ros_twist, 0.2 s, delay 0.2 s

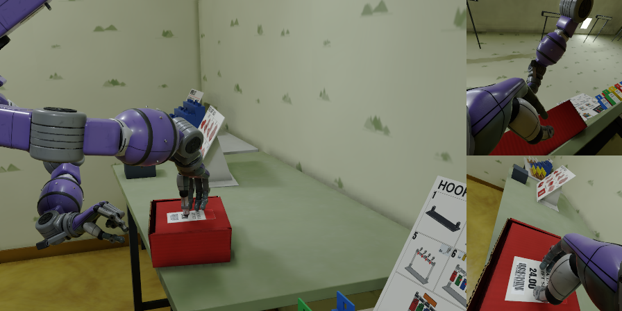R 579 -162 901, -5 3 -100, 49 87 0, 33, tips 15 24 124, 21 70 125, 4 74 127, -12 71 122. L 416 -141 850, 71 -58 -40, -31 26 -91, 6, tips 16 -32 124, 16 -62 126, 7 -44 74, -10 -40 66. Base. Camera 329 -1431 1305, 27 94 -21, 96 -28 -3

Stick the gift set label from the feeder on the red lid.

right_twist: {linear: {x: -0.001, y: -0.001, z: -0.015}, angular: {x: 0.00, y: 0.00, z: 0.00}}
right_gripper: {position: 0.031}
right_thumb: {thumb_x: 0.000, thumb_y: 0.000, thumb_z: 0.000}
right_index: {index_x: 0.000, index_y: 0.000, index_z: 0.000}
right_middle: {middle_x: 0.000, middle_y: 0.000, middle_z: 0.000}
right_ring: {ring_x: 0.000, ring_y: 0.000, ring_z: 0.000}
left_twist: {linear: {x: 0.000, y: 0.000, z: 0.000}, angular: {x: 0.00, y: 0.00, z: 0.00}}
left_gripper: {position: 0.006}
left_thumb: {thumb_x: 0.000, thumb_y: 0.000, thumb_z: 0.000}
left_index: {index_x: 0.000, index_y: 0.000, index_z: 0.000}
left_middle: {middle_x: 0.000, middle_y: 0.000, middle_z: 0.000}
left_ring: {ring_x: 0.000, ring_y: 0.000, ring_z: 0.000}
cmd_vel: {linear: {x: 0.000, y: 0.000}, angular: {z: 0.00}}
